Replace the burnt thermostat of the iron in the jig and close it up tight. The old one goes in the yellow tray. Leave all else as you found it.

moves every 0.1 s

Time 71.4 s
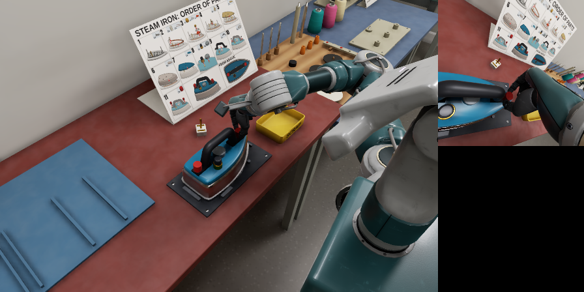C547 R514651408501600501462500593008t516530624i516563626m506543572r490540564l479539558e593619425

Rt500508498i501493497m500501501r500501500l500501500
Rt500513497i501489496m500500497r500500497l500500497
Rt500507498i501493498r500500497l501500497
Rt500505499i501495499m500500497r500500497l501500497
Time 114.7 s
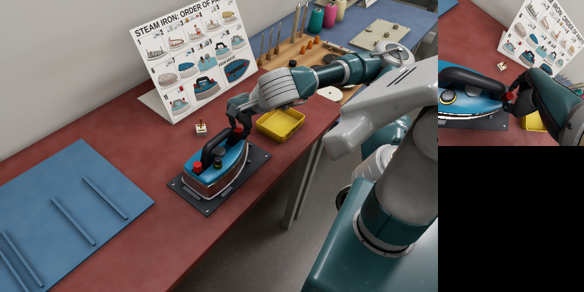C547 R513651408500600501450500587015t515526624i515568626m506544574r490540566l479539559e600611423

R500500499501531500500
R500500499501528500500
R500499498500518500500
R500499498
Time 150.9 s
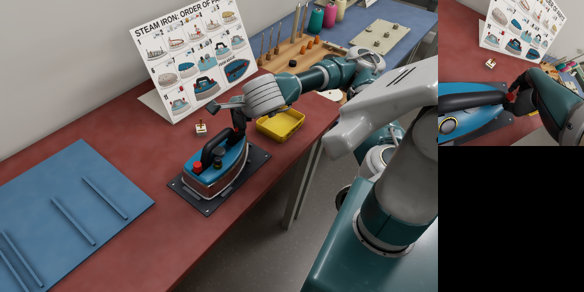C547 R513651408500600502481498598012t515528625i515566626m506543574r490540566l479539560e588617425

R500499498500518500500
R500499499501513500500
R501499499501511500500
R500499499500511500500
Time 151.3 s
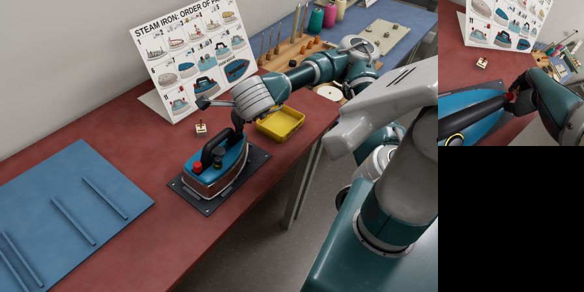C547 R513651408500600503502497600012t514527625i515566626m506543574r490540566l479539560e582610426

R500499499500511500500
R500499499500511500500
R499499498500511500500t502501499
R499499499500512500500
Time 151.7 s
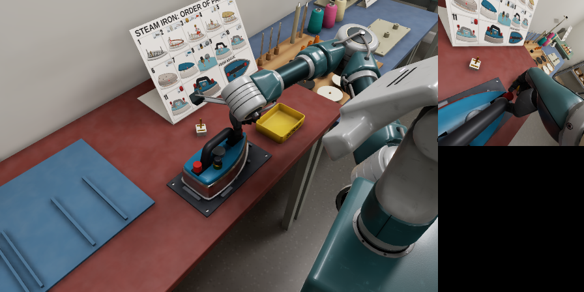C547 R513651408501600502519498598013t512527624i515566626m506543574r490540566l479539560e578602425

R499499499500517500500t504501500
R499499499500523501500t505501500
R499499499501527501500t506502500
R499500499500490499500t508502500
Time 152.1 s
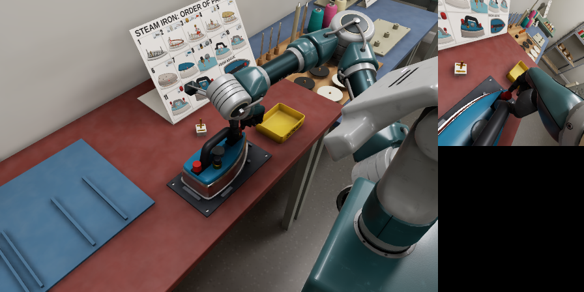C547 R514650408501600503545497589012t510528624i515566626m506543574r490540566l479539560e572594422

hold
Rt509500501
hold
hold
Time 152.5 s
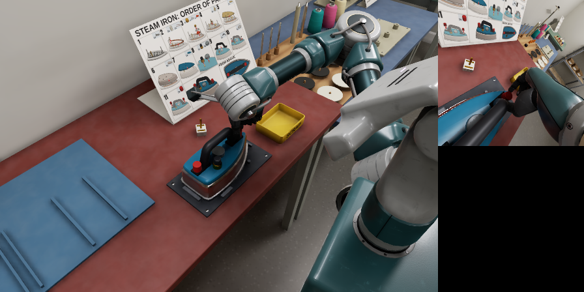C547 R514651408502600502528497596011t515528624i515566626m506543574r490540566l479539560e576594423

R499499498500492500500t506500500e508512503
R499500499500484500500e515507502
R499500499500481500500e520497499
R499499498500481500500t504499500
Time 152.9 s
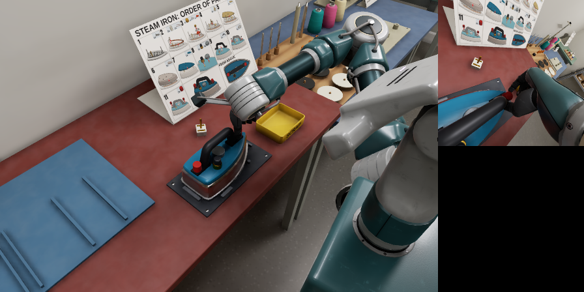C547 R513651408501600502506498600011t517529624i515566626m506543574r490540566l479539560e581595423

R500499498500481500500
R500499498500482500500t502498501
R500500498500489500500t500498501
R500500498500496500500
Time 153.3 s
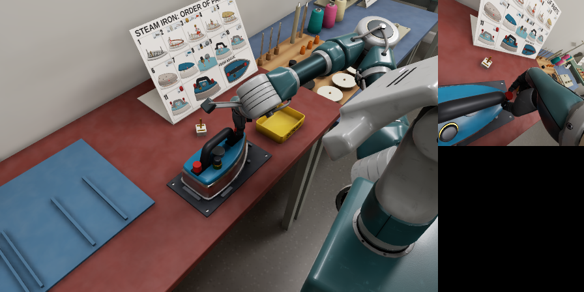C547 R513651408501600502486498599013t519527625i515566626m506543574r490540566l479539560e588597423

Rt497500500
Rt496500500
Rt497504500i500496500
Rt499506500i501494500
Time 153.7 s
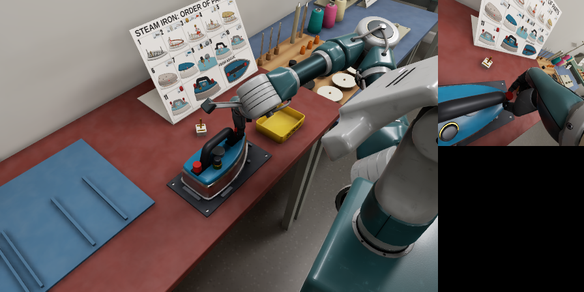C547 R513651408501600502486498599010t515529625i515564626m506543574r490540566l479539560e588597423

Rt500507500i501493500
Rt500502499i501497499
Rt500506498i501493498l500500499
Rt501510497i502489497m500500497r500500497l500500497
Ri501489497l501500497
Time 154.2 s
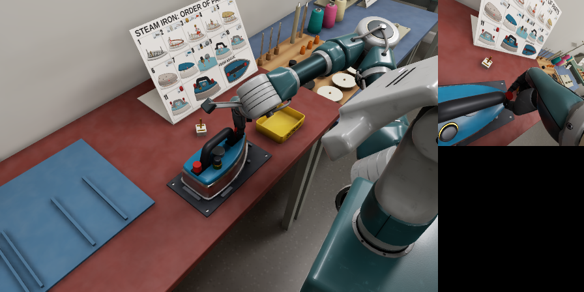C547 R513651408501600502486498599006t515531625i516562626m506543572r490540564l479539558e588597423

Rm500500497r500500497
Rm500500497r500500497l501501498
Rm500500497l500500498
Rm500500497r500500497l500500498
Rm500500497r500501497l500500498
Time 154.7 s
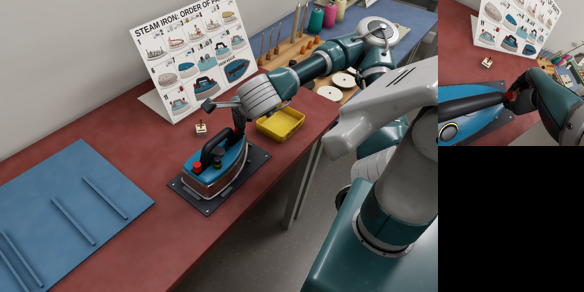C547 R513651408501600502486498599006t515531625i515562626m506544568r490540560l479539555e588597423

hold
Rm500500497r500501497l500501498
hold
hold
Rm500501498r500501499l500501499
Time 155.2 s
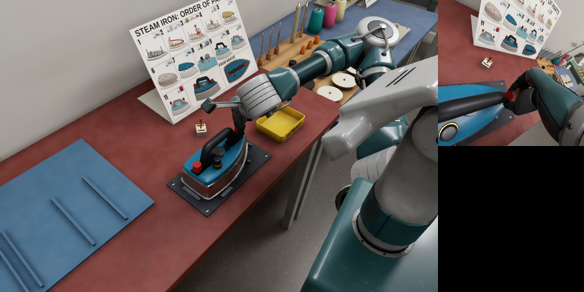C547 R513651408501600502486498599007t515532625i515562626m506544563r490542556l479541551e588597423

hold
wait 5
R501499498500497500500
R501499499500491500500
R500499499500486500500
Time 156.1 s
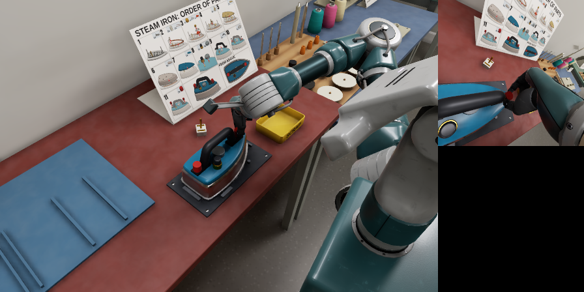C547 R513651408501600502480498598007t516532625i515562626m506545562r490542556l479541551e590598423

R500499499500485500500
R500499499500485500500
R500499499500485500500
R500499499500485500500t498508498i501492498r500501500
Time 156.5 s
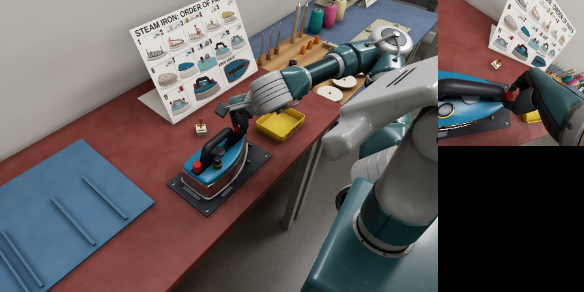C547 R513651408501600502458498591007t517532625i515562626m506545562r490542556l479541551e598602422

R500499498500485500500t498507498i501493498m500500501l500500501
R500499498500485500500m500500502r500500501
R500500499500485500500t498505498i501494498m500500503r500499502
R500500499500485500500m500500503r500499502l500499502
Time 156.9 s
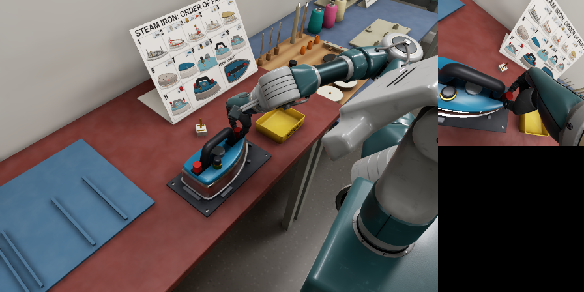C547 R513651408501600502439499579007t516531625i515562626m506544564r490542557l478541552e604606421

R500499499500485499500m500500503r500499502
R500499499500485499500t499505499i501495499l501499502
R500499498500485500500
R501499498500485500500
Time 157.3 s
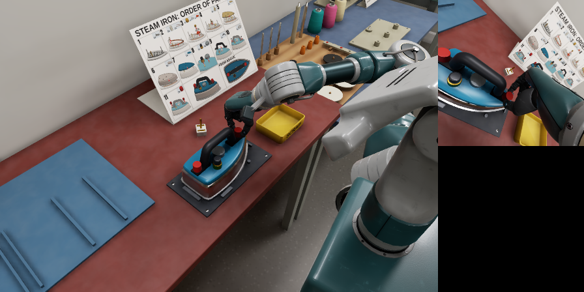C547 R513651408502600503422499563007t515531624i515562626m506544567r490541559l479540554e610610419

R501499499499485500500
R500499499499485500500
R500499499500485500500
R500499499500489500500
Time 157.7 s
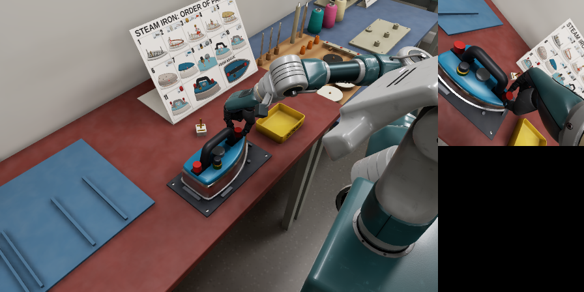C547 R513651408501600502410500544007t516532624i515563626m506544567r490541559l479540554e614613417

R500499499500495500500
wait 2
Rt499504499i501496499r500500501
Rt500501500i500499500r500500501
Rt500499500i500501500r500500499
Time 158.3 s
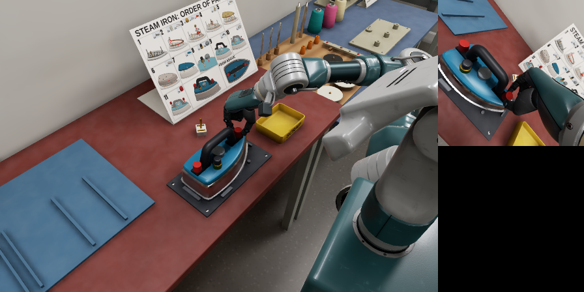C547 R513650408501600502408500540009t516530625i515564626m506544567r490541560l479540554e615614417

Rt500499500i500501500r500500499
Rt500498500i500502500
Rt500497500i500503500
Ri500503500
Rm500499503r500500502l500500502
Ri500500499m500499505r500499505
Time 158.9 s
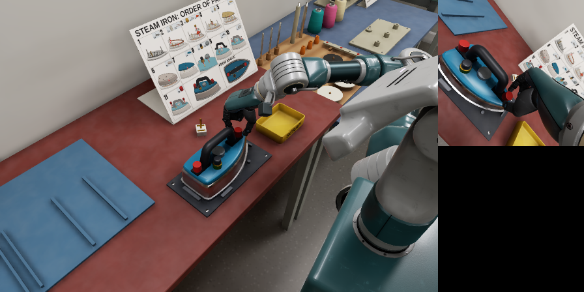C547 R513650408501600502408500540013t516527625i516567626m506544568r490541560l479540555e615613417

Rm500500505
Rt499500500m500500504r500499503l500500502
Rr500500502
Rl500500502
Rl500499502
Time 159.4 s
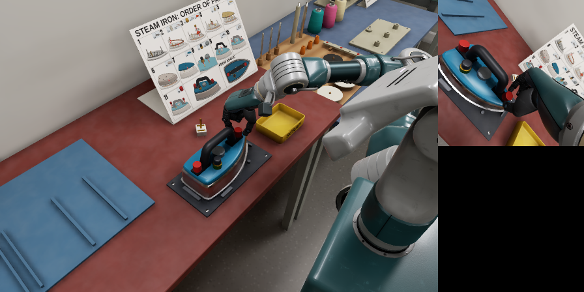C547 R513650408501600502408500540013t515527625i516566625m506543574r490540566l479540559e615613417

hold
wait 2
R500500498500507500500
R500500498500519500500
R500500498501527500500
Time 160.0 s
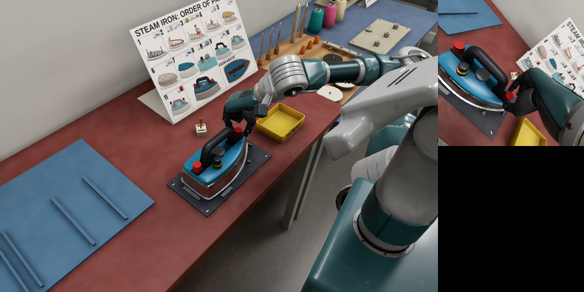C547 R513651408502600502414500551013t515527625i516566625m506543574r490540566l479539559e613612418

R499499498501530501500
R499499498501530501500
R500499498500530500500
R500500498500530500500
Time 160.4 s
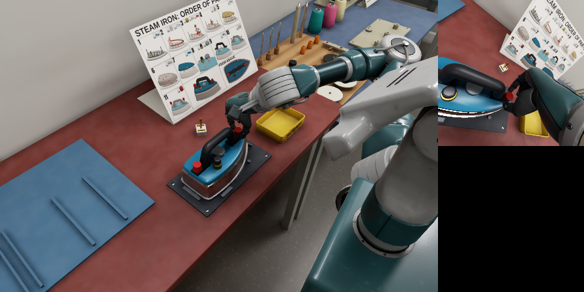C547 R513650408501600502445499583013t515527625i516566625m506543574r490540566l479539559e601606422

R500500499501530501500
R500500499501530501500
R500499498500524500500
hold
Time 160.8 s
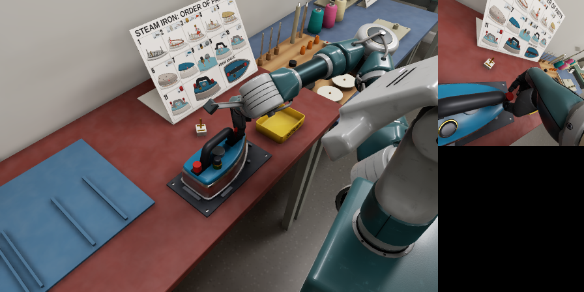C547 R513651408501600502483498599013t515527625i516566625m506543574r490540566l479539559e588601424

hold
hold
hold
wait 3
Rt500506500i499497501
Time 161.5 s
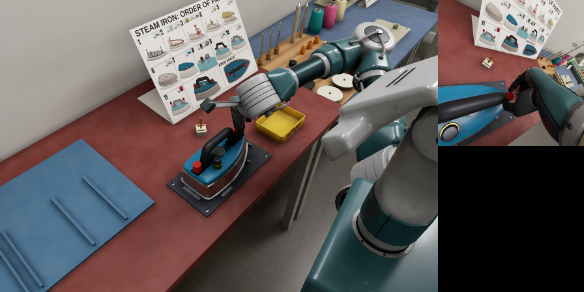C547 R513651408501600502485498599013t515527625i516566625m506543574r490540566l479539559e587601424

hold
Rt500506500i500495500
Rt500500499i501492499
Rt501504499i501494499
Rt501509497i501491497m500500498r500500499l500500498
Rt501512497i502490496m500500497r500500497l501500497
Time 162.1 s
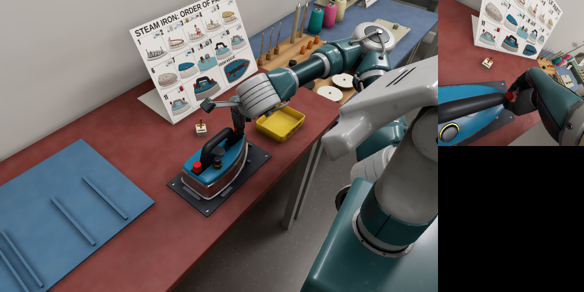C547 R513651408501600502485498599008t515530625i515562626m506543574r490540565l479539559e587601424

Ri502490497m500500497
Rm500500497r500500497l501501497
Rm500500497r500500497
Rm500500497r500500497l500500498
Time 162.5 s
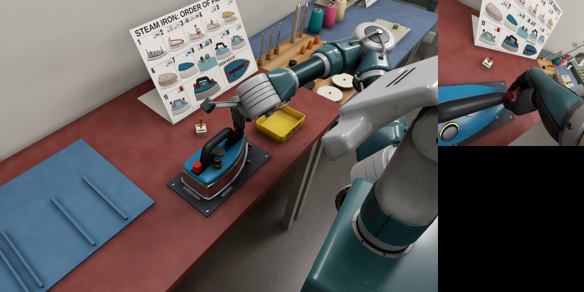C547 R513651408501600502485498599007t515531625i516562626m507544570r490540561l480540555e587601424

Rt501508498i501492498m500500497r500500497l500500498
Rt500506499i500494499m500500497r500501498
Rm500500499l500501500
Rr499501501
R500499499500501500500t501506498i501494498m500500501
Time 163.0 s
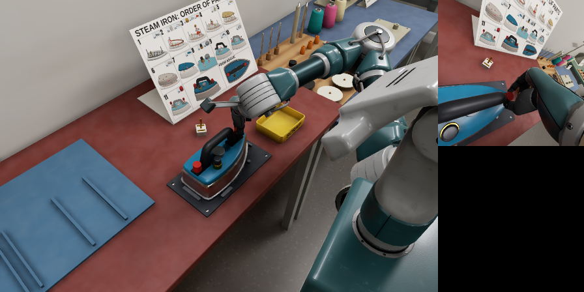C547 R513651408501600502485498599007t514531625i515563626m507544566r490541559l479540554e587601424

hold
hold
hold
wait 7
R500499498500493500500
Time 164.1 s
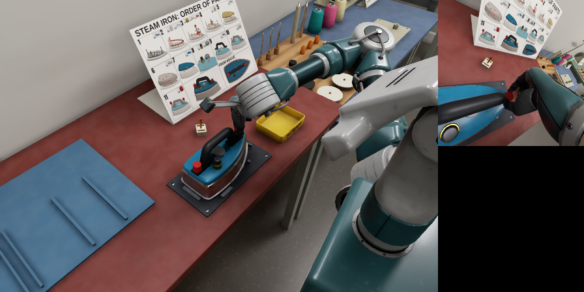C547 R513651408501600502486499599008t515530624i515562626m507544567r490541560l479541554e587601424

R500500498500481500500
R501499499500473500500
R501499499500470499500
R500499498500469499500
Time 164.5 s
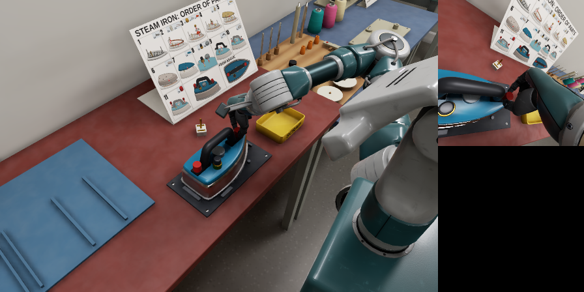C547 R513651408502600502453499588007t516531624i515562626m507544567r490541560l479541554e598606422

R500499498500469500500t498507498i501493498l500500501
R500499498500470500500l500499500
R500499498500470500500t499508498i501492498m500500499r500501499l500500499
R500499499499470500500
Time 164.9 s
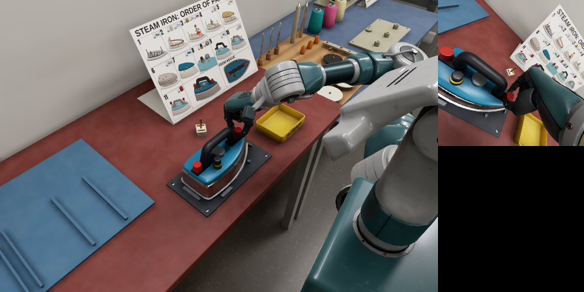C547 R513651408502600503419500558006t515531624i515562626m507544567r490541560l478540554e610612419

R501499499499477500500t500509498i502491497m500501498r500501498
R501499499500489500500m500501498l500501499
Rt499509498i502490497m500501498r500501498l500501498
Rm500500498r500501498
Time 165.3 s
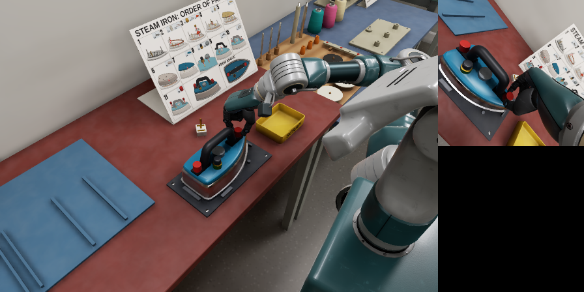C547 R513651408501600502408500540007t515532624i516562625m507545565r490543558l478541552e614614417

hold
hold
hold
hold
R500498499
hold
R500497499
hold
R500499499
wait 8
Rt501510497i501491497r500500499
hold
hold
R500500498
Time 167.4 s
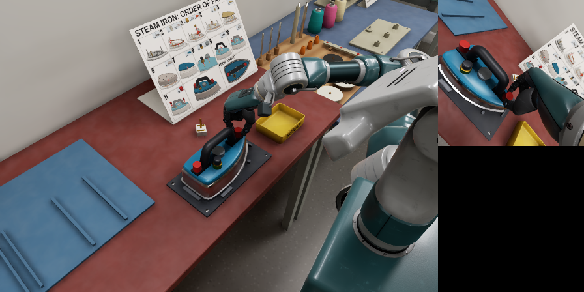C547 R513651408501600502408500540007t516532625i516561625m507545563r490543556l478541551e614614417

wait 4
Rt500506499i500494499
Rt500501500i500499500
Rt500499500i500501500
Rt500499500i500501500
Rt500498500i500502500
Rt500498500i500503500
Rt500498500
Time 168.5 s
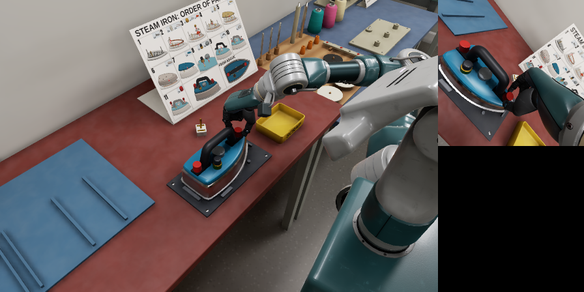C547 R513651408501600502408500540012t515528625i516565626m507545563r490543556l478541551e614614417

Ri500501500m500499503r500499502l500499501
Rm500500506r500497504l501497503
Rm500500506r500498506l501498505
Rm500498504r500499504l501499503
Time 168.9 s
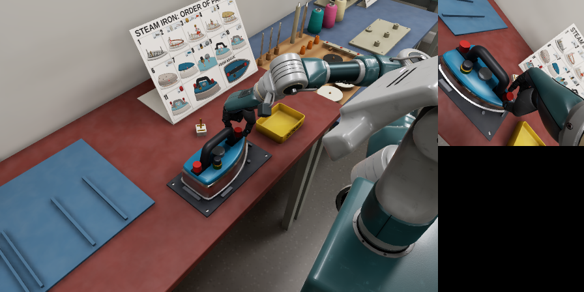C547 R513651408501600502408500540012t515528625i516566626m507544569r490540561l479539555e614614417

Rm499499504l500500502
Rr500500502l500500502
Ri499500500m500500502r500500502
Rm500500502r500500502
Rm500501502r500500502l500500502
Rr500500502
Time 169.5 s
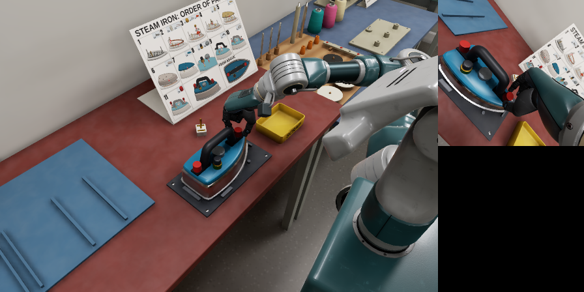C547 R513651408501600502408500540012t515528625i515566626m506543574r490540565l478539559e614614417

hold
hold
R500499499500505500500
R500500499500516500500
R500500498501526500500
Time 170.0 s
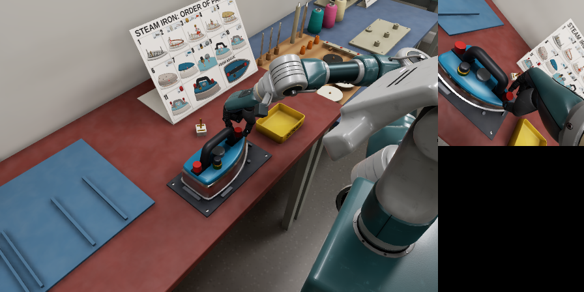C547 R513651408502600502413501550012t515528625i515566626m506544574r490540566l478539559e613613418

R500499498501530501500
R500499499501530501500
R500500499500530501500
R500500499500530500500
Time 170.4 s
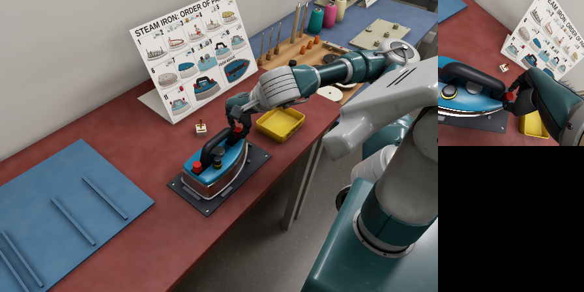C547 R513651408501600502443499582012t515528625i515566626m506544574r490540566l478539559e602609422

R500499499501530500500
R500499498501530500500
R500499498501526500500
R500500498500514500500
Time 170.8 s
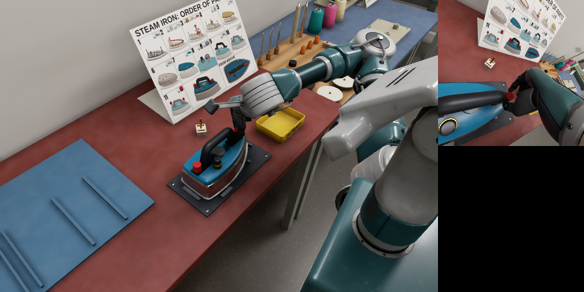C547 R513651408501600502483498598012t515528625i515566626m506544574r490540566l478539559e588605424

R501500499500504500500
R501499499
hold
hold
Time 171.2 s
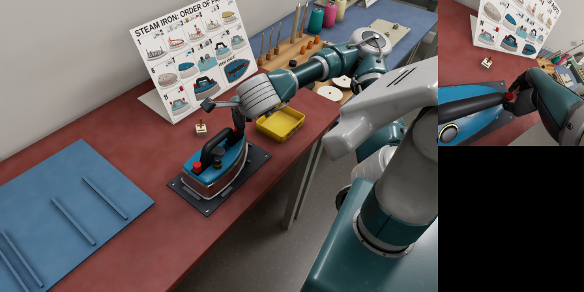C547 R513651408501600502486498599012t515528625i515566626m506544574r490540566l478539559e587605424

hold
hold
Rt500506500i501494500
Ri501493500
Rt500507500i501493500
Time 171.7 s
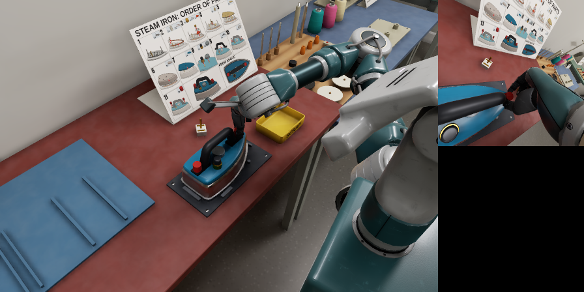C547 R513650408501600502486498599008t515530625i515563626m506544574r490540566l478539559e587604424

Rt500505498i501495498
Rt500509497i501491497m500500498r500500498l501500499
Rt500511496i501489496m500500497r500500497l501501497
Ri501490497m500500497r500500497
Rm500500497r500500497l501500497
Rm500500497r500500497l500500498
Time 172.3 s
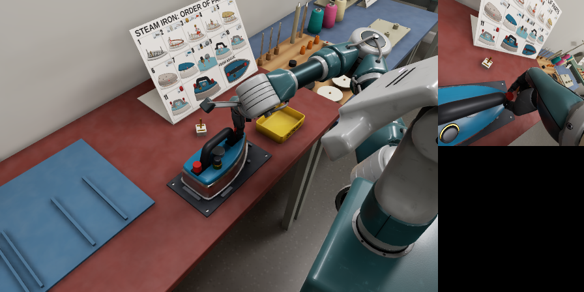C547 R513651408501600502486498599007t515531625i515562626m506544571r490540562l479540556e587605424

hold
Rm500500497r500500497l500500498
hold
Rm500500497r500501497l500501498
hold
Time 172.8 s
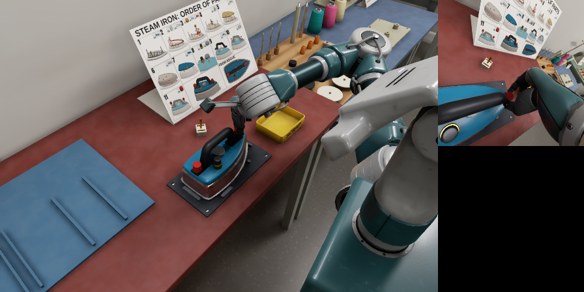C547 R513651408501600502486498599007t515531625i515562626m506544566r490541558l479540553e587605424

Rm500500497l500501498
hold
Rm500501498r500501499l500501499
hold
hold
Rm500500499r499501499
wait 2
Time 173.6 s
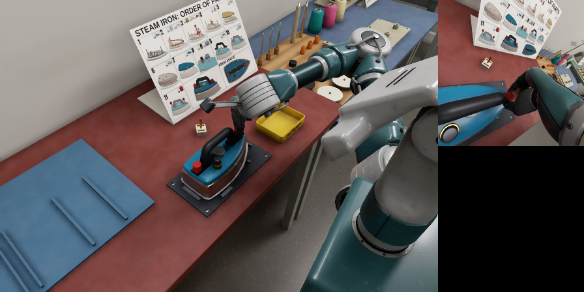C547 R513651408501600502486498599008t515531625i515562626m507545563r490543556l478542551e587605424

hold
R501499499500495500500
R501499498500484500500
R501499498500474499500
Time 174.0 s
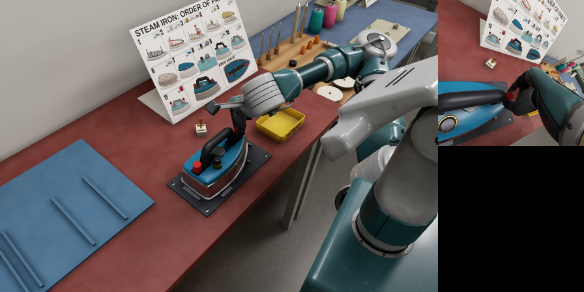C547 R513651408501600502471498596007t516531624i515562626m507545563r490543556l478542551e590606424

R500499499500470499500
R500499499500470500500
R500499498500469500500
R500499498500469499500
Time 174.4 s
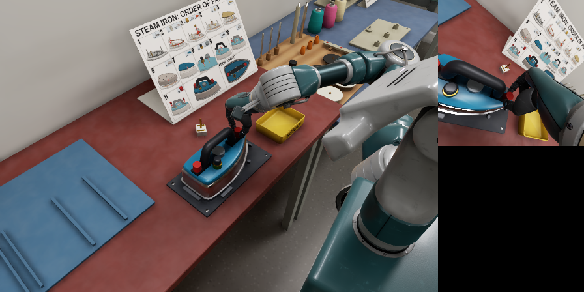C547 R513651408502600503432499573007t516531624i515562626m507545562r490543556l478542551e604611421

R501499499499470499500
R501499498499470500500
R500499498500474500500
R500499499500485501500
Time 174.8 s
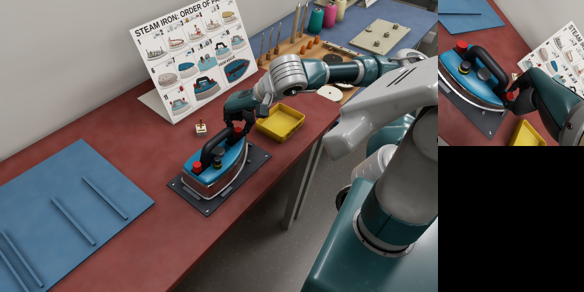C547 R513651408502600503409501541007t516532624i515562626m507545562r490543556l478542551e613614418

Rt499509498
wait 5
R501498499
hold
R500498498t498509497
